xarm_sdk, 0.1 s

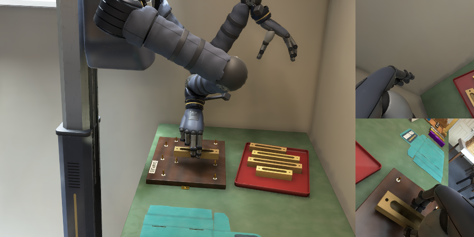R 284 -40 62, 0 0 -100, -1 -100 0, 29, tips 15 24 124, 23 68 125, 6 67 125, -10 42 56, -22 42 51. L 542 222 331, 0 0 -100, -100 0 0, 96, tips 15 12 123, 21 -106 124, 4 -106 125, -13 -107 122, -28 -104 102. Camera 318 -1409 683, -7 93 -35, 100 8 4
right.set_servo_cartesian([284.0, -40.1, 61.7, 179.8, -0.2, -0.4])
right.set_gripper_position(255)
right.move_thumb(15.3, 23.7, 124.0)
right.move_index(23.4, 67.6, 125.0)
right.move_middle(6.5, 67.4, 125.1)
right.move_ring(-10.4, 42.5, 55.8)
right.move_little(-22.0, 42.2, 50.7)
left.set_servo_cartesian([541.9, 222.5, 330.7, 180.0, 0.0, -90.0])
left.set_gripper_position(850)
left.move_thumb(15.0, 12.0, 123.1)
left.move_index(21.1, -105.6, 124.2)
left.move_middle(4.0, -106.2, 125.3)
left.move_ring(-12.6, -106.9, 121.5)
left.move_little(-28.2, -104.4, 102.2)

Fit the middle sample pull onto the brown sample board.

right.set_servo_cartesian([283.0, -40.1, 59.5, 179.7, 0.4, 0.6])
right.set_gripper_position(125)
right.move_thumb(17.1, 42.5, 119.2)
right.move_index(22.4, 58.3, 122.1)
right.move_middle(6.0, 56.9, 121.3)
right.move_ring(-10.7, 42.7, 55.7)
right.move_little(-21.4, 41.4, 51.4)
left.set_servo_cartesian([541.7, 222.5, 330.7, 180.0, 0.0, -90.0])
